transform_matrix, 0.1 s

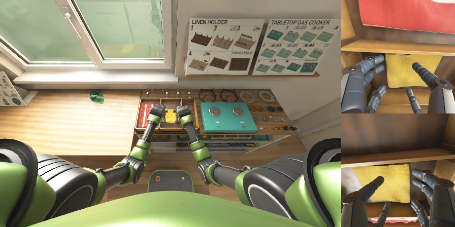R 562 -51 827, 3 14 -99, -100 1 -3, 60, tips 0 -39 145, 12 38 146, -12 38 146. L 563 49 828, 2 -14 -99, 100 -3 3, 61, tips 0 40 146, 12 -38 147, -12 -38 147. Base. Head 0 58. Camera 103 0 1645, 53 0 -85, 0 -100 0
right matrix: -0.003 -1.000 0.030 0.562 -0.990 0.007 0.139 -0.051 -0.139 -0.030 -0.990 0.827; gripper: 0.060; thumb: 0.000 -0.039 0.145; index: 0.012 0.038 0.146; middle: -0.012 0.038 0.146
left matrix: 0.037 0.999 0.022 0.563 0.990 -0.034 -0.136 0.049 -0.136 0.027 -0.990 0.828; gripper: 0.061; thumb: 0.000 0.040 0.146; index: 0.012 -0.038 0.147; middle: -0.012 -0.038 0.147
base: 0.000 0.000 0.000
head: -0.001 1.013

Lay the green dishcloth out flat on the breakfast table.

right matrix: -0.003 -1.000 0.004 0.562 -0.990 0.003 0.140 -0.050 -0.140 -0.004 -0.990 0.830; gripper: 0.061; index: 0.012 0.038 0.147; middle: -0.012 0.039 0.146
left matrix: 0.034 0.999 -0.004 0.562 0.990 -0.034 -0.138 0.048 -0.138 0.001 -0.990 0.831; index: 0.012 -0.039 0.147
